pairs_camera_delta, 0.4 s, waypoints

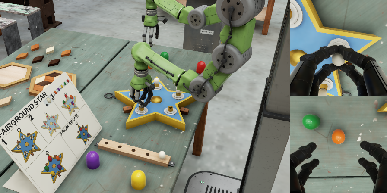R 33 -315 1802, 0 82 57, -34 53 -78, 82, tips 18 -49 147, 18 49 147, -18 49 147, -18 -49 147. L -16 26 1461, 0 82 57, -82 32 -47, 0, tips 19 3 146, 18 -7 147, -18 -5 146, -18 5 146. Base. Camera 941, 0 -82 -57

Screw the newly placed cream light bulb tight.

R: position x=+0 y=+0 z=+0 rotation rx=+0.1 ry=+0.0 rz=+0.0 grip=+1 thumb thumb_x=+0 thumb_y=+0 thumb_z=+0 index index_x=+0 index_y=+0 index_z=+0 middle middle_x=+0 middle_y=+0 middle_z=+0 ring ring_x=+0 ring_y=+0 ring_z=+0 | L: position x=+0 y=+0 z=+0 rotation rx=-0.2 ry=+39.0 rz=+26.8 thumb thumb_x=+0 thumb_y=-16 thumb_z=-9 index index_x=+0 index_y=+26 index_z=-15 middle middle_x=+0 middle_y=+23 middle_z=-13 ring ring_x=+0 ring_y=-23 ring_z=-13 | base forward=+0 left=+0 turn_left=+0.0
